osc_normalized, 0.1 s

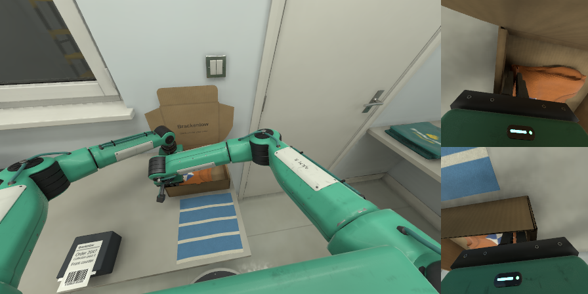R 555 141 37, 30 -5 -95, -1 100 -5, 7. L 682 142 36, 7 -6 -100, 1 -100 6, 7. Base. Camera 138 -11 646, 72 -11 -69, -15 -99 0

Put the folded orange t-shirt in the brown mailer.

[-0.002, -0.013, 0.001, -0.016, 0.003, 0.000, 0.93, -0.002, -0.008, 0.000, -0.018, -0.009, -0.001, 0.89, 0.000, 0.000, 0.000]
